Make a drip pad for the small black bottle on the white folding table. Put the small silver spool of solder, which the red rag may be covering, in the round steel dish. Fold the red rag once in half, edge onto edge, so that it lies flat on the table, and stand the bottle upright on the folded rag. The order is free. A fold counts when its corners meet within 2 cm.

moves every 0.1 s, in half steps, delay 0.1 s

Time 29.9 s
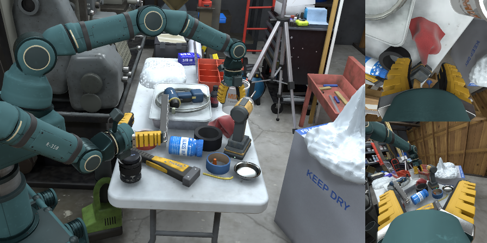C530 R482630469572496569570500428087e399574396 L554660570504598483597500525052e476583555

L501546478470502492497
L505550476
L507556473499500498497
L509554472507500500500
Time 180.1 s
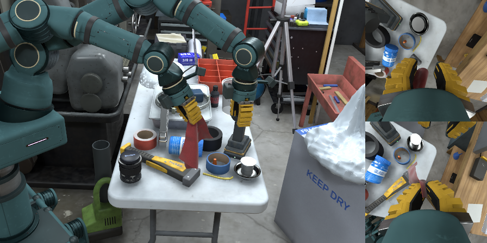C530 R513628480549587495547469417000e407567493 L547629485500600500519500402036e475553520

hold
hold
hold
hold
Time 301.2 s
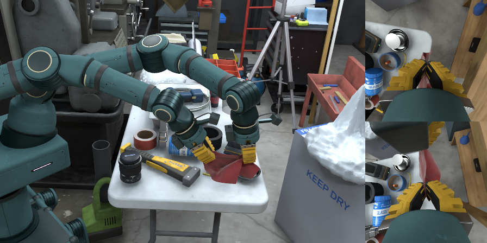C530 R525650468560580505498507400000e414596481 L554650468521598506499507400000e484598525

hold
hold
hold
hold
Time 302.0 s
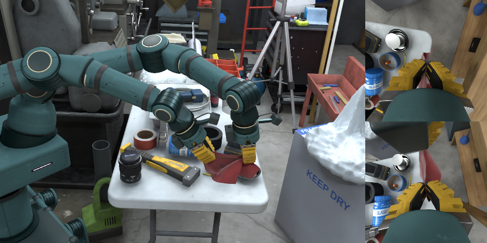C530 R525650468560580505498507400000e414596481 L554650468521598506499507400000e484598525

hold
hold
hold
hold
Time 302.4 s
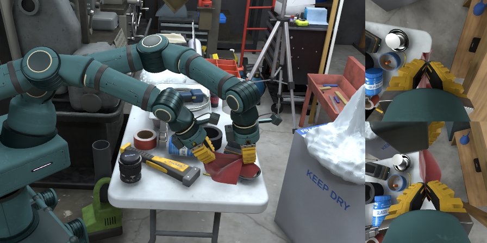C530 R525650468560580505498507400000e414596481 L554650468521598506499507400000e484598525

hold
hold
hold
hold
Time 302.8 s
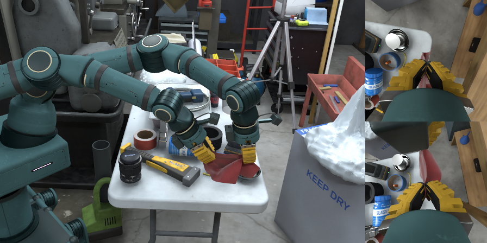C530 R525650468560580505498507400000e414596481 L554650468521598506499507400000e484598525

hold
hold
hold
hold
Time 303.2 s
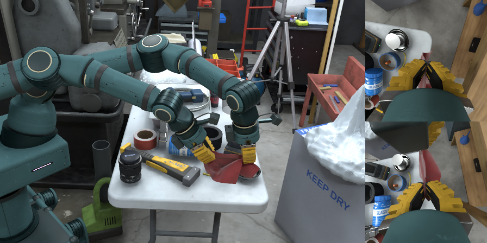C530 R525650468560580505498507400000e414596481 L554650468521598506499507400000e484598525

hold
hold
hold
hold
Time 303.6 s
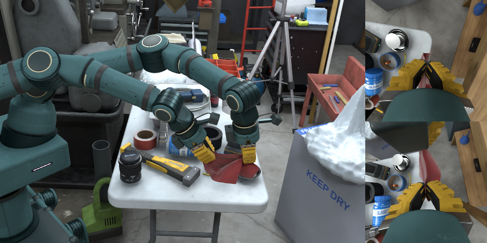C530 R525650468560580505498507400000e414596481 L554650468521598506499507400000e484598525

hold
hold
hold
hold
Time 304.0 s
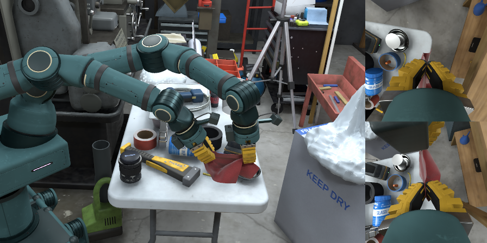C530 R525650468560580505498507400000e414596481 L554650468521598506499507400000e484598525

hold
hold
hold
hold
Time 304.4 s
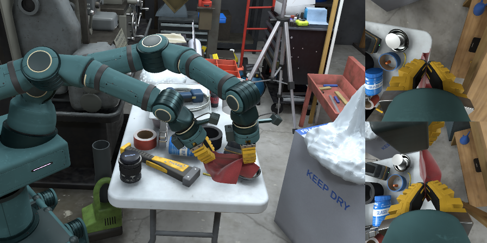C530 R525650468560580505498507400000e414596481 L554650468521598506499507400000e484598525

hold
hold
hold
hold
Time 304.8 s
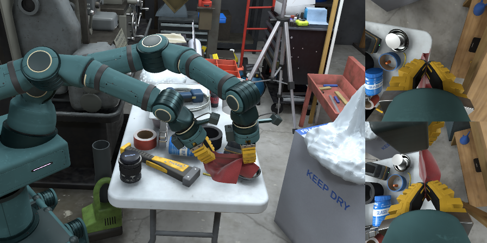C530 R525650468560580505498507400000e414596481 L554650468521598506498507400000e484598525

hold
hold
hold
hold
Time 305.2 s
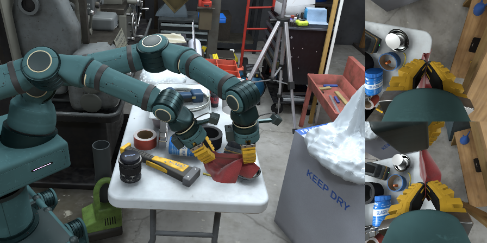C530 R525650468560580505498507400000e414596481 L554650468521598506499507400000e484598525

hold
hold
hold
hold
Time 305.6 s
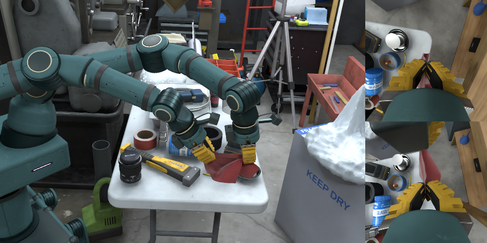C530 R525650468560580505498507400000e414596481 L554650468521598506499507400000e484598525

hold
hold
hold
hold
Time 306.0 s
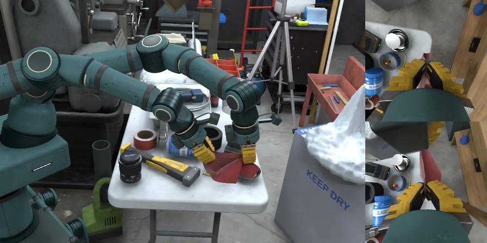C530 R525650468560580505498507400000e414596481 L554650468521598506499507400000e484598525

hold
hold
hold
hold
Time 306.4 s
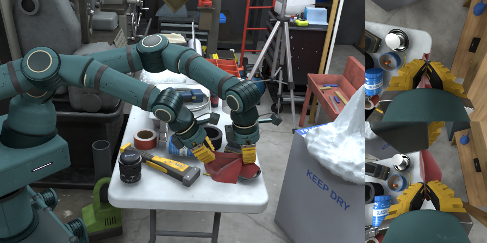C530 R525650468560580505498507400000e414596481 L554650468521598506499507400000e484598525

hold
hold
hold
hold
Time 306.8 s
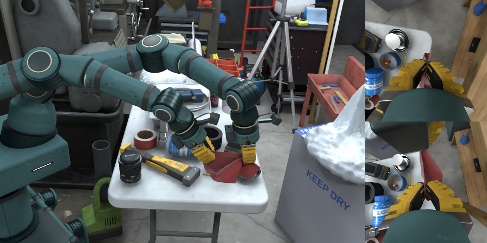C530 R525650468560580505498507400000e414596481 L554650468521598506499507400000e484598525

hold
hold
hold
hold
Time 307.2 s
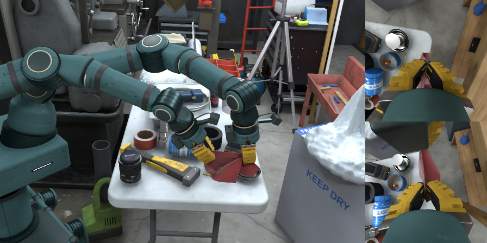C530 R525650468560580505498507400000e414596481 L554650468521598506499507400000e484598525

hold
hold
hold
hold
